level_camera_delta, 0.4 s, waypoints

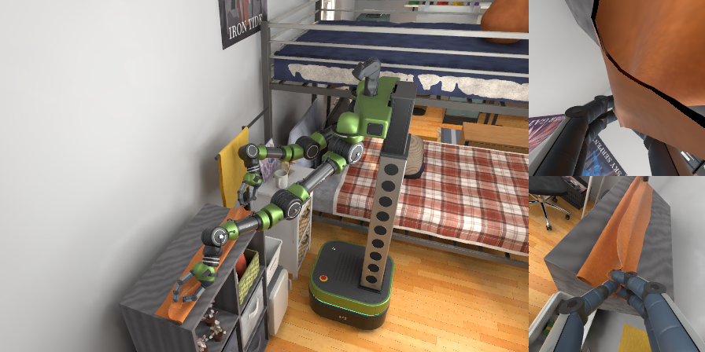R -128 997 1328, -39 66 -65, -84 -54 -4, 0, tips 0 -6 145, 12 1 147, -12 2 147. L -319 985 794, -71 30 -64, 62 69 -36, 0, tips 0 4 146, 12 -3 147, -12 -3 147. Camera 1985, -2 54 84, 100 3 0

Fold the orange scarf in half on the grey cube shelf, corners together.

R492521504500500502500t500533477i500474483m500472483 L491520503500500500500t500468477i500526484m500527484
